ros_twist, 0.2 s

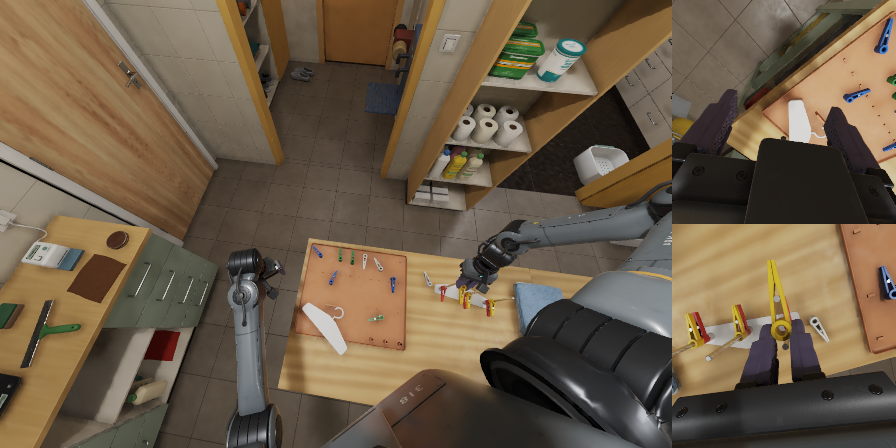R 90 -495 208, -21 23 -95, 75 67 0, 18. L 453 96 266, 0 0 -100, 0 -100 0, 94. Base. Camera 211 -30 1041, 35 -21 -91, -51 -86 0

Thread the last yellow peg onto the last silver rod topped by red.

right_twist: {linear: {x: 0.000, y: 0.000, z: 0.000}, angular: {x: 0.00, y: 0.00, z: 0.00}}
right_gripper: {position: 0.009}
left_twist: {linear: {x: 0.000, y: 0.000, z: 0.000}, angular: {x: 0.00, y: 0.00, z: 0.00}}
left_gripper: {position: 0.094}
cmd_vel: {linear: {x: 0.000, y: 0.000}, angular: {z: 0.00}}
